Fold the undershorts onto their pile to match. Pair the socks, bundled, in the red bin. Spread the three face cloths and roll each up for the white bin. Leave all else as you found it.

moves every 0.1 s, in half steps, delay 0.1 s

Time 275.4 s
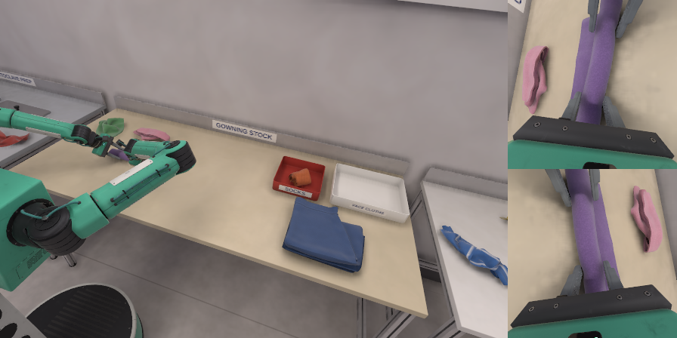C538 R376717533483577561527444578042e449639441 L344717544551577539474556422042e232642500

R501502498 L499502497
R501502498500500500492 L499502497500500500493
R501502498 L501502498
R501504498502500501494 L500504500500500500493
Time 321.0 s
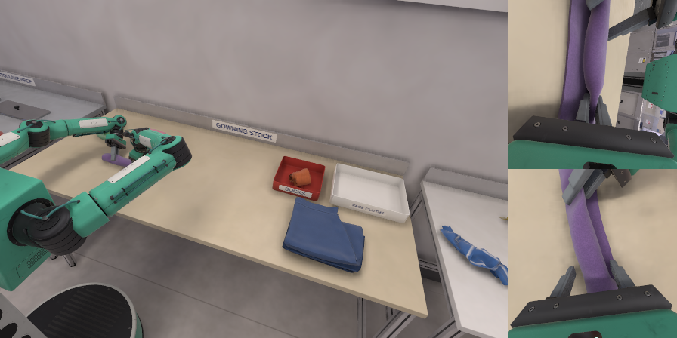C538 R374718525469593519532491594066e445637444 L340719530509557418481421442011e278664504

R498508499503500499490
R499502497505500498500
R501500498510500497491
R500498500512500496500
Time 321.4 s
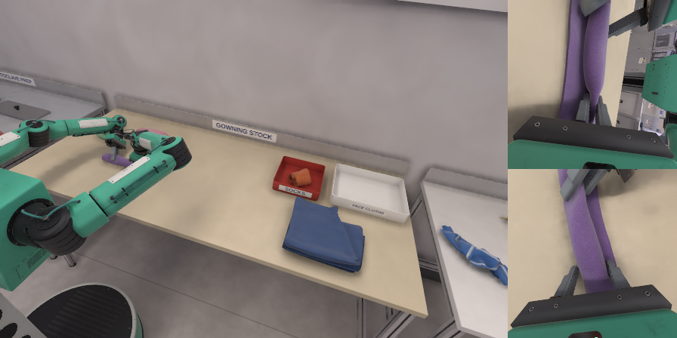C538 R373721525470593521532490594056e445638444 L340719530509557418481421442011e278664504

R501500498512500496490
R499498497512500496500
R499498497512502496490
R499500497512500496500e496484499
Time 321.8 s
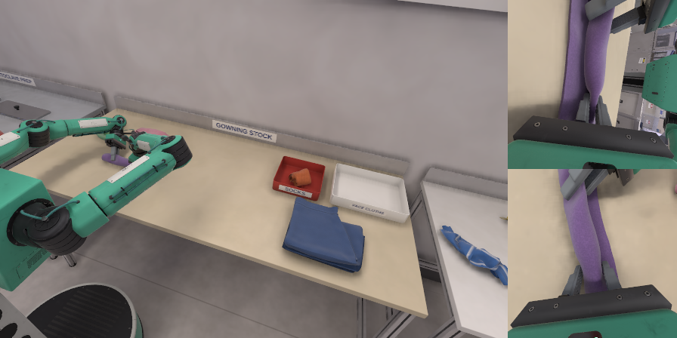C538 R374721525472592529531480593038e446636443 L340719530509557418481421442011e279664504

R498498499512500496490
R499500497512500496500
R499498497512500496491
R501500498512500496500
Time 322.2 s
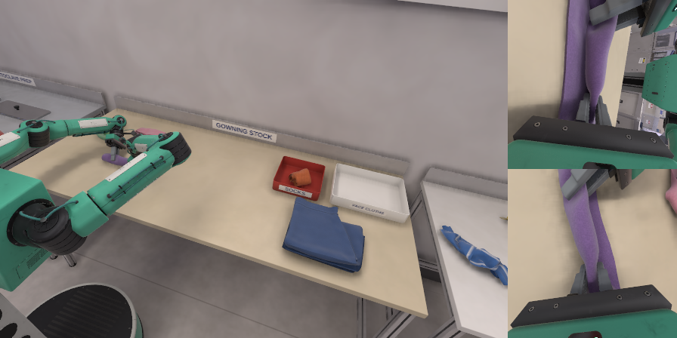C538 R373721525475589537531471591018e445632443 L340719530509557418481421442011e279664504

R501500498510500495496
hold
hold
hold
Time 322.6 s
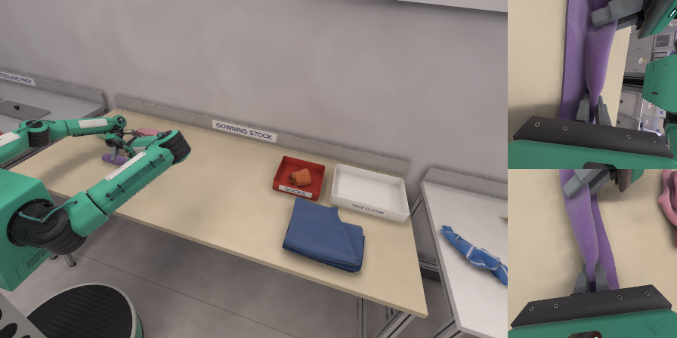C538 R374720525477587543530464588011e445630442 L340719530509557418481421442011e279664504

hold
L495490490500500500512
L494482483500500500530
L494478483
L495486490500500500522
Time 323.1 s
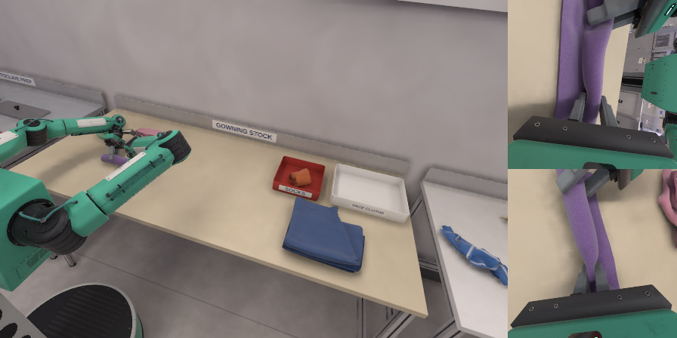C538 R374720525477587543530464589011e445630442 L339717529509557418480421443036e275662504

R500502500 L498488493
L499496497502500501504
L502496507507500498500
L505498517515500495503
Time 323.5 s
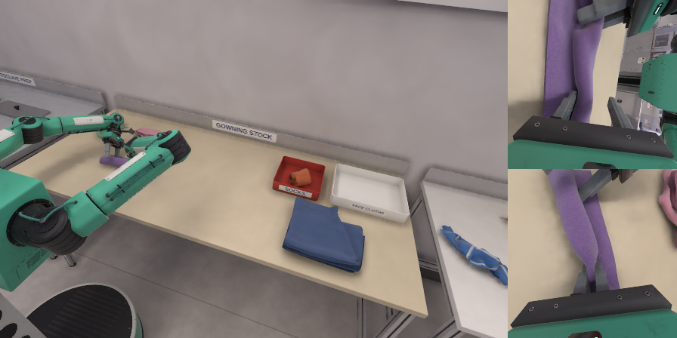C538 R374721525477587543530464589011e445630442 L339714528509557418480421442061e273661505

L508498520517500494500
L507498522519500494500
L507494515522500493500
L505492510525500490500e473468503
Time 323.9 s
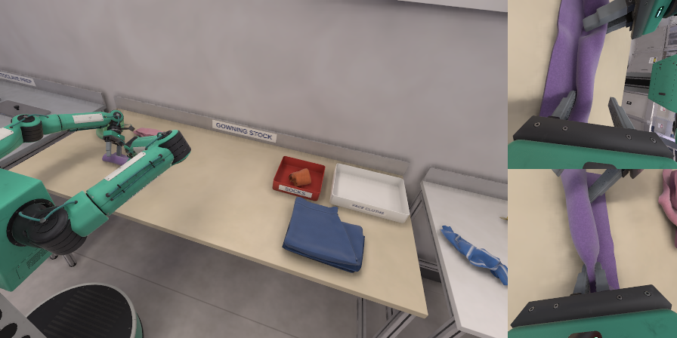C538 R374721525477587543530464589011e445630442 L340714532512566425477429434064e273658505

L502486507528498489500
L502484507529498491500
L502484505529500491500
L504486506527500491500
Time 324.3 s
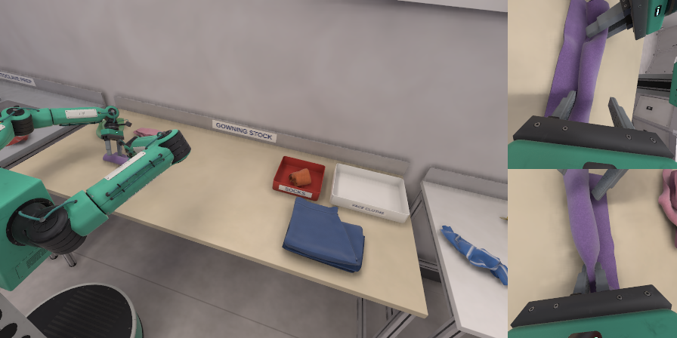C538 R374721525477587543530464589011e445630442 L341712534517578440474444421064e264650505

L502490507527500491500
L502492507527500491500
L502492505527500491500
L502494505527500491500
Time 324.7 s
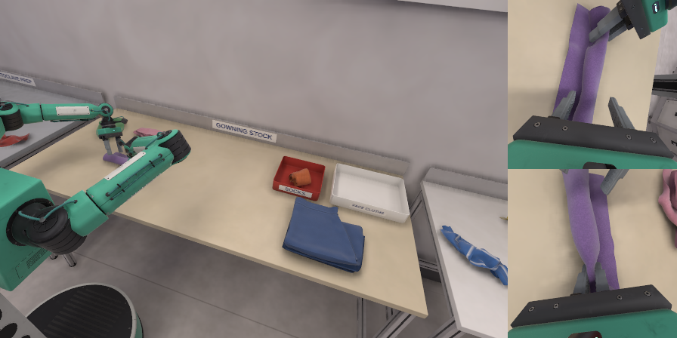C538 R374721525477587543530464589011e445630442 L342710536522587456470463412064e256645505

L502494505527500491500
L502494507525500490500e474484495
L502494507527500491500
L502496505527498491500
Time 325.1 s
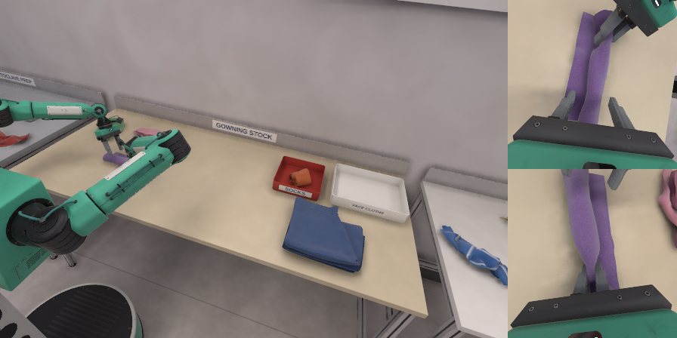C538 R374721525477587543530464589011e445630442 L342709538528592474468483407064e249641504

L502496505527498491500
L501496503525500490503
L494500481522500493500
L487504461517500495500
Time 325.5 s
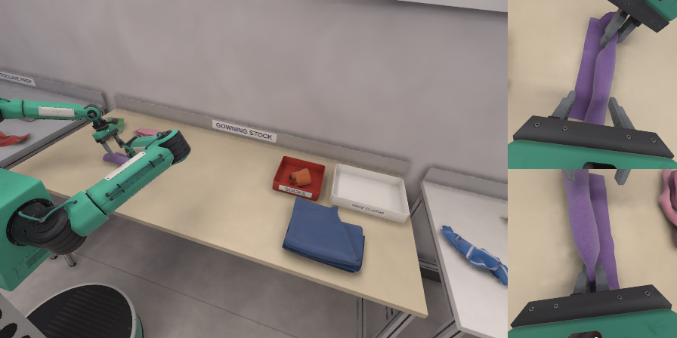C538 R374721525477587543530464589011e445630442 L343709539535593492468504405067e242637502

L488504468510500497500
hold
hold
L501500498
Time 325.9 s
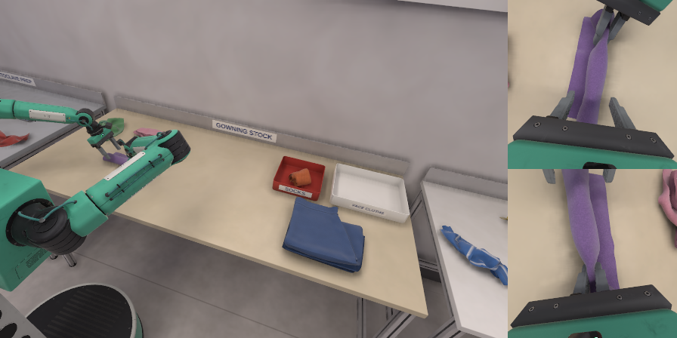C538 R374721525477587543530464588011e445630442 L341710534537593500468513406067e237635500

Le508496501
hold
hold
hold
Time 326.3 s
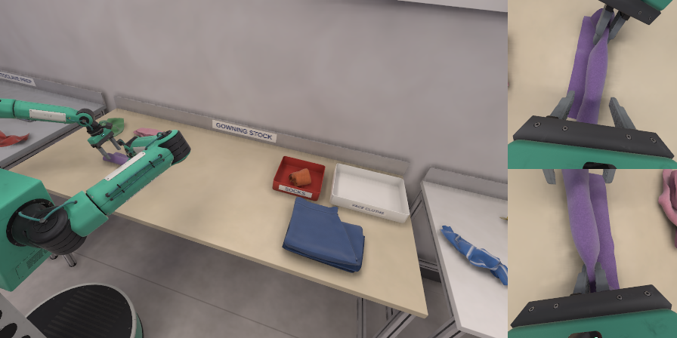C538 R374721525477587543530464589011e445630442 L341710534537593500468512406067e237634500

hold
hold
L500498500
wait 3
L500522500497500501493
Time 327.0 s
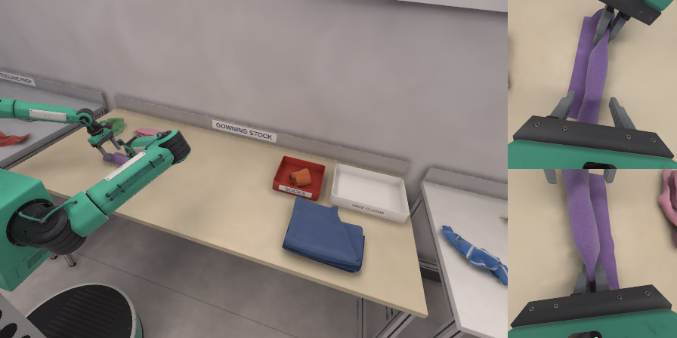C538 R374721525477587543530464589011e445630442 L341710534537593500468512406067e237634500

L501544503496500500500
L501546503
L500530500
L500520496
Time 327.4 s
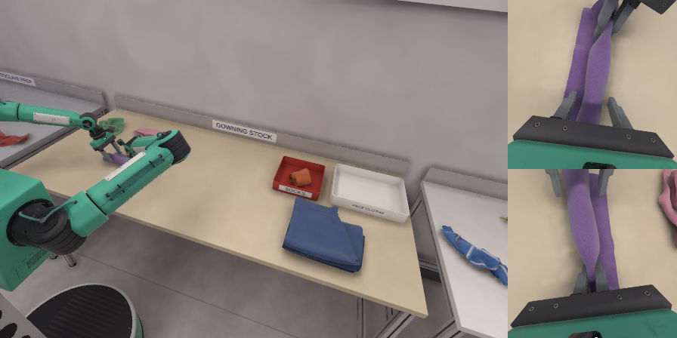C538 R374721525477587543530464589011e445630442 L341717535537593498468510406060e238639501

L500516496
L499512497500500500497
L499506497502500501489
L501502498503500499500
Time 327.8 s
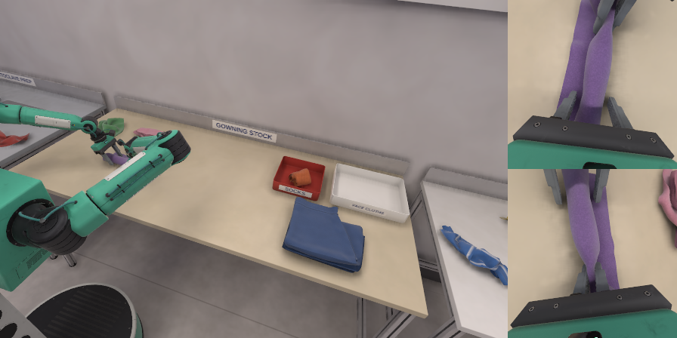C538 R374721525477587543530464589011e445630442 L341721534537593498468510406059e239641502

L501498498505500498491
L498498499505500498500
L498496499507500498495
L501496498507500498500
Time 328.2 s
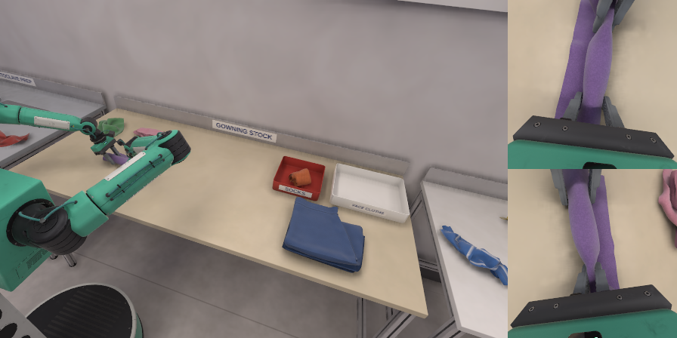C538 R374721525477587543530464589011e445630442 L341721534538593500468513406040e238640502

L501494498507500498494
L500494500507500498500
L500492500505500498495
L501494498505500498500
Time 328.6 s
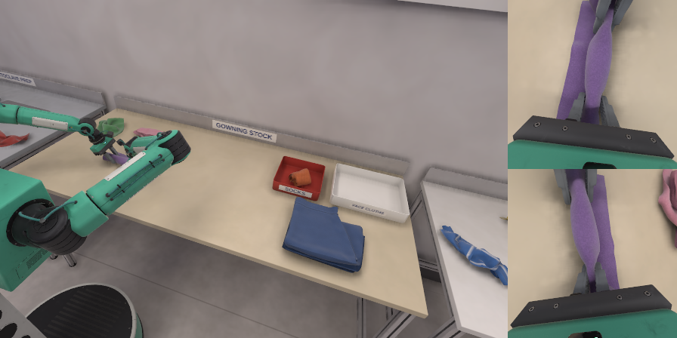C538 R374721525477587543530464589011e445630442 L341721535539592505468519407024e237639501

L501494498507500498494
L500494500510500497500
L500494500508500496493
L501496498508500496500
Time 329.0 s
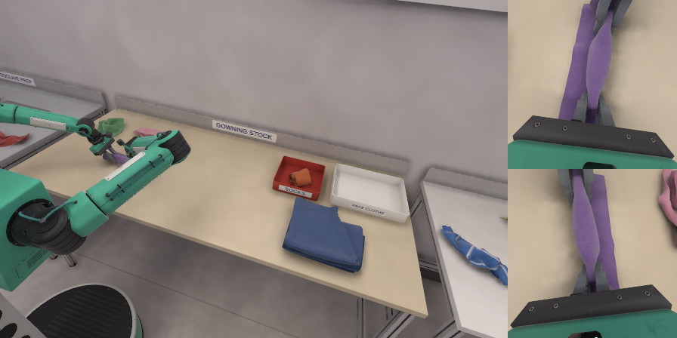C538 R374721525477587543530464589011e445630442 L341720535540591509469524408019e236638501

L501496498508500496495e501490498
L501496498510500497500
L500496500509500499500
L500496500
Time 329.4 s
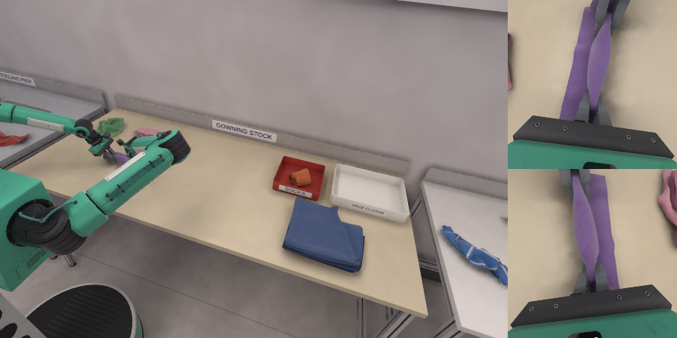C538 R374721525477587543530464589011e445630442 L341719535543589515469529410011e235636500

L499498497503500499497
L499498497501500498497
L499498497500500500497
L501498498500500500504
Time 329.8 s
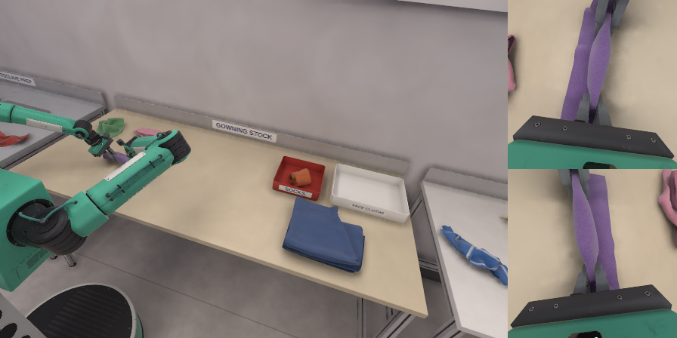C538 R374721525477587543530464589011e445630442 L341719535543589516469532410011e235635500

hold
hold
hold
R499500497488500504500 L498498499490500505500
R498498495476500508500 L498498499479500509500
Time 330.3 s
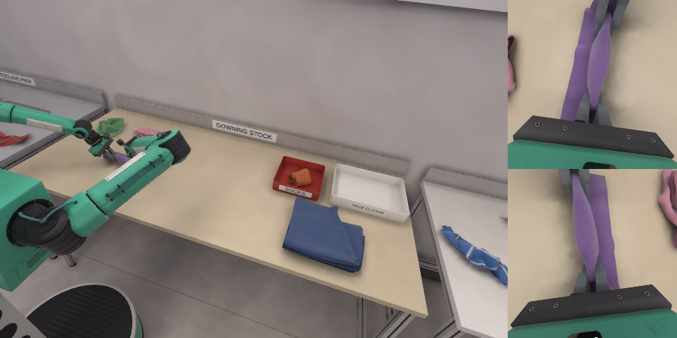C538 R374721525477587543530464589011e445630442 L341719535543589516469531410011e235635500

R498498493471500510500 L501498498473500509500
R498498493471500510497 L500498496473500509500
R497498490471500510497 L500498496473500509500
R497498490469500510497 L500498496473500509500
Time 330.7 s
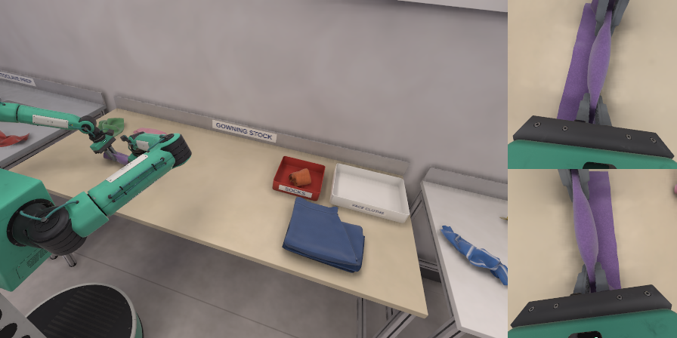C538 R373720524472592526532484593011e445635443 L341719535537593500468513406011e238638501

R496498492469500510497 L500498496473500509500
R496498492468500512497 L498498495473500509500
R497498490470500512497 L498496493471500509500
R497498490471500510500 L498498493471500510500
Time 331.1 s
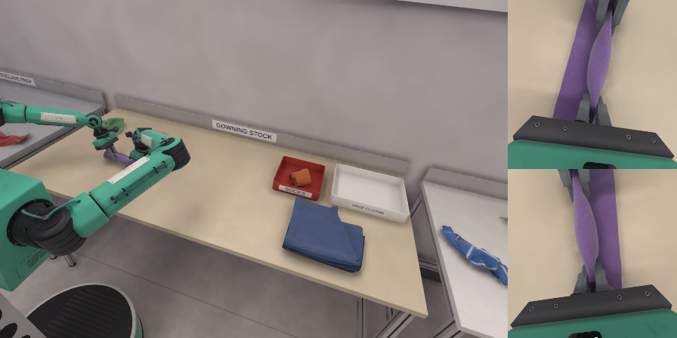C538 R373720523465593505532507594011e443641446 L341719534531593482468493406011e244642503

R497498490471500510500e475524523 L498498493471500510500
R498496493471498510500 L498498493471500510500
R498498493471498510500 L498498493471500510500
R496498492471500509500 L498498495471500510500
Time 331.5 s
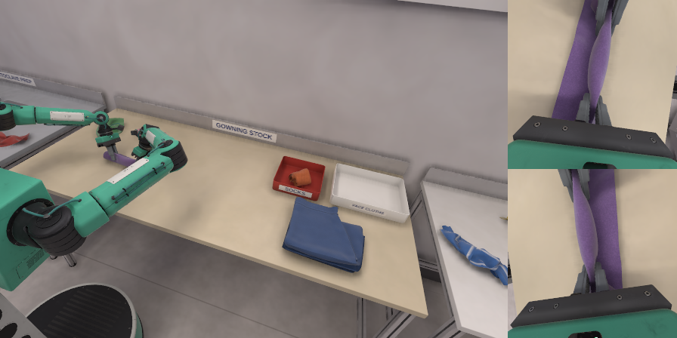C538 R373719522457589486531529591011e439645450 L341719533525589462470470409011e251646505

R498496493469500508500 L498498493471500510500
R496494492469500510500 L498496493471500510500
R497494490471500510500 L496498492471502510500
R499496491469500510500 L496498492469502510500
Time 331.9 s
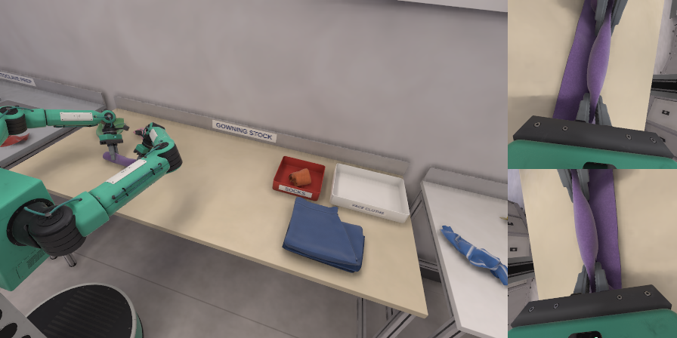C538 R372719521451581467528550582011e433651455 L340718533518581444473450418011e260651505

R497496490468500512500 L497498490468500512500
R497496490468500512500 L496500492468500512500
R499496491469500510500 L496500492468500512500
R498496493471498510500 L498500493471500510500
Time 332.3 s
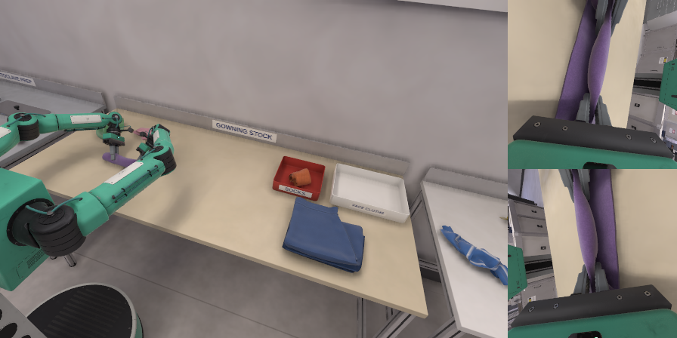C538 R372718519445567450523569568011e425659459 L340718531513567427477430432011e271658505

R498498493480498508500 L498498493480500508500
hold
hold
hold
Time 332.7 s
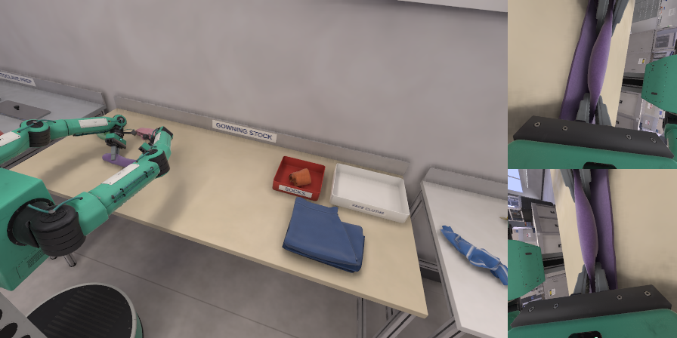C538 R371718519442557441519579558011e419664461 L340719531510557418481420443010e279664504

hold
hold
hold
L498498495
hold
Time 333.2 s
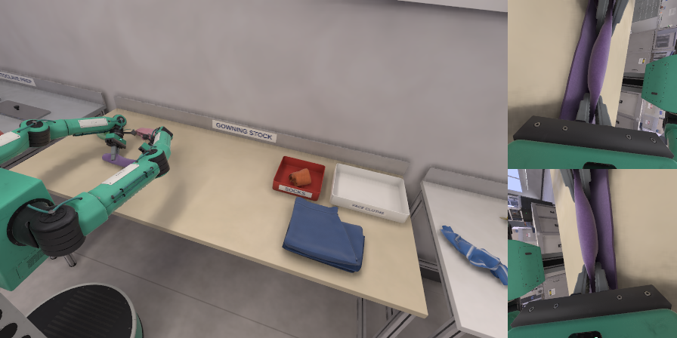C538 R371718519443557441519579558011e419664461 L340718531510557418481420442010e279664504

hold
hold
R497490490498500499513
R494482483498500499530
R495478483
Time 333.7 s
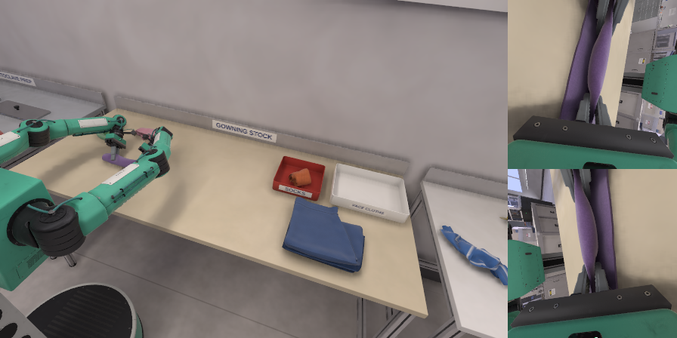C538 R371718518443557441519580557019e419663461 L340719531510557418481420442010e279664504

R498488489500502500519
R498488493
R501496496503500499504
R502496505508500496500
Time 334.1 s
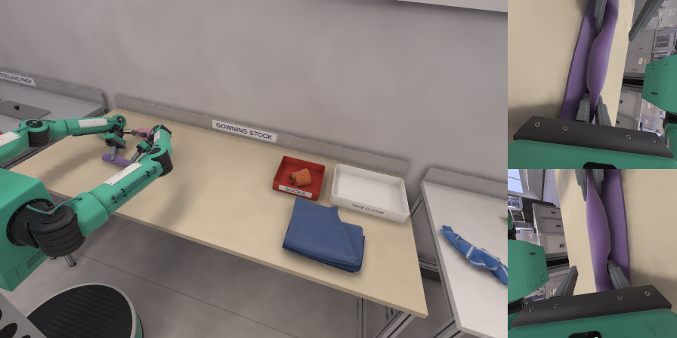C538 R370714516442556441519580557058e423661460 L340718531510557418481421442010e279664504

R505498515515500495503
R507498522517500494500
R507498522519500494500
R505496517522500493500e503474499
